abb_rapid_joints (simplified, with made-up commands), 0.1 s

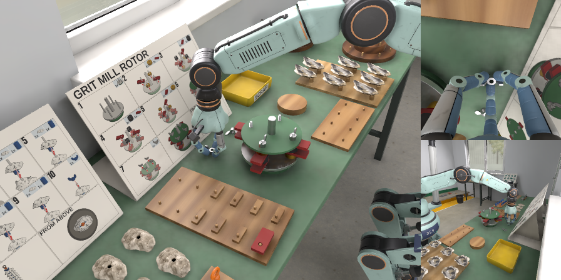R joints -23 55 50 -5 65 52, 592 267 755, 0 0 -100, 89 -45 0, 12, tips 0 -13 146, 12 7 146, -14 7 146. Torso joints 155. Base. Camera 200 930 1441, 39 -66 -65, -88 -47 -6
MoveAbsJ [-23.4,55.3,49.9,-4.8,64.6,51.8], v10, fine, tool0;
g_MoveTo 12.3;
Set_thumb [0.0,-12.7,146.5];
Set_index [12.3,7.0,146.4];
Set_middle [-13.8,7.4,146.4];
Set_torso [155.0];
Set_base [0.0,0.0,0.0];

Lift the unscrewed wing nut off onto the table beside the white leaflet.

MoveAbsJ [-23.4,55.4,49.9,-4.8,64.5,51.8], v10, fine, tool0;
g_MoveTo 0.1;
Set_thumb [0.0,-11.7,145.4];
Set_index [10.3,6.0,145.4];
Set_middle [-11.8,6.4,145.4];
Set_base [-0.1,0.2,0.0];
